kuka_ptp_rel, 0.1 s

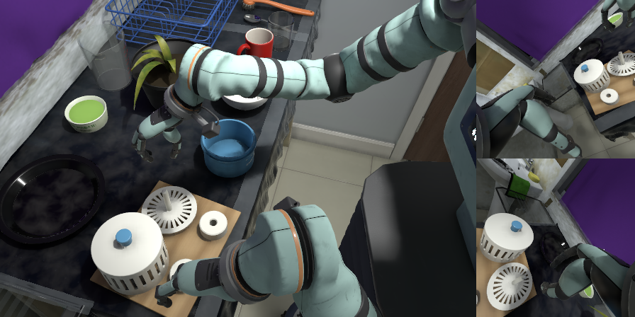R joints 27 25 -16 104 51 -99 50, 511 -195 181, 0 0 -100, 99 16 0, 31, tips 13 19 104, 18 61 105, 3 65 105. L joints 17 -6 -22 128 37 -140 71, 395 89 242, 0 0 -100, -100 0 0, 81, tips 13 10 103, 18 -89 104, 3 -89 105. Torso joints 327. Base. Camera 341 273 768, 4 -62 -78, -100 -5 0

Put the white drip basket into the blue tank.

R: PTP_REL {A1 -0.06, A2 -0.38, A3 -1.21, A4 -2.16, A5 -1.20, A6 2.91, A7 -1.88}
R: GRIP(39.7)
